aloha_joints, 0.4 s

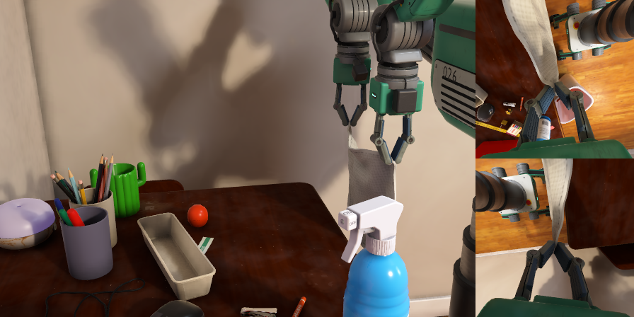R joints 133 30 65 137 -64 -64 22, 287 -138 190, 0 0 -100, 94 -33 0, 2. L joints 151 10 51 133 -43 -44 -10, 283 87 191, 0 0 -100, -100 -1 0, 3. Torso joints 225. Base. Camera 620 923 515, -8 -93 -35, -99 10 -3
[2.640, 0.181, 0.891, 2.321, -0.752, -0.763, -0.174, 0.03, 2.325, 0.527, 1.132, 2.395, -1.113, -1.122, 0.386, 0.02, 0.225, 0.000, 0.000, 0.000]

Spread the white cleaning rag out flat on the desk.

[2.598, 0.160, 0.847, 2.290, -0.788, -0.736, -0.190, 0.00, 2.289, 0.522, 1.089, 2.364, -1.162, -1.106, 0.360, 0.00, 0.225, 0.000, 0.000, 0.000]
